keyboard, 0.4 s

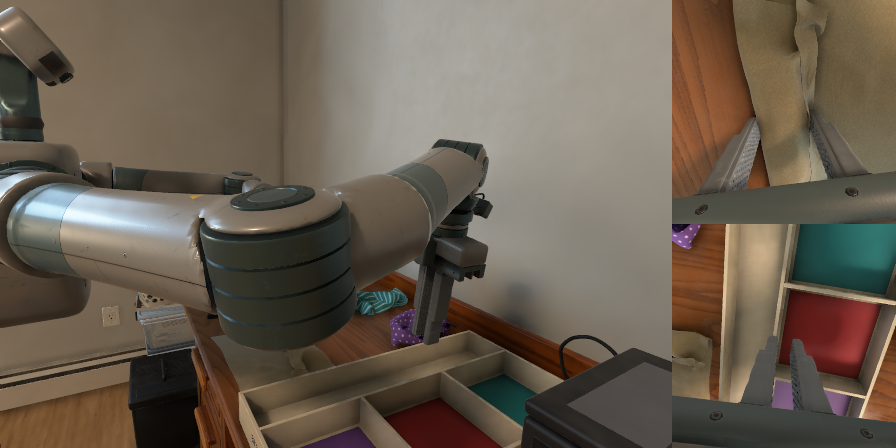R 146 273 566, -7 99 12, 46 14 -87, 16. L -77 407 786, 0 100 0, -87 0 -49, 58. Base. Camera 423, 0 18 98, 100 -2 0

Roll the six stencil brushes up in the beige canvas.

L> r1 x3
